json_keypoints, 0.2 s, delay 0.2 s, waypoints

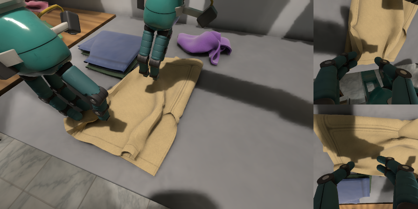R 426 116 844, 0 13 -99, -100 0 0, 51, tips 0 -35 146, 12 33 147, -12 34 147. L 263 181 838, 0 -26 -97, -1 -97 26, 40, tips 0 29 146, 12 -28 146, -12 -27 146. Base. Head 20 52. Camera 179 25 1026, 58 21 -79, 34 -94 0
{"right": {"points": [425.3, 100.9, 963.5, 461.4, 116.2, 844.6, 390.2, 116.1, 844.3], "thumb": [0.0, -34.8, 145.7], "index": [11.5, 33.4, 146.8], "middle": [-11.5, 33.7, 146.7]}, "left": {"points": [263.2, 212.3, 953.8, 263.0, 152.2, 845.7, 263.4, 209.9, 830.2], "thumb": [0.0, 29.1, 145.6], "index": [11.5, -28.2, 146.5], "middle": [-11.5, -27.5, 146.3]}, "base": [0.0, 0.0, 0.000], "head": [0.349, 0.907]}

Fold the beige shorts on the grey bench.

{"right": {"points": [427.1, 121.5, 957.1, 467.7, 129.9, 837.6, 388.1, 130.5, 837.2], "thumb": [0.0, -40.8, 145.7], "index": [11.5, 40.4, 146.8], "middle": [-11.5, 39.7, 146.7]}, "left": {"points": [262.9, 213.2, 953.5, 263.3, 151.8, 845.9, 263.0, 210.7, 829.7], "thumb": [0.0, 28.7, 146.0], "index": [11.5, -28.0, 146.5], "middle": [-11.5, -27.7, 146.6]}, "base": [-0.5, 0.0, 0.000], "head": [0.347, 0.907]}
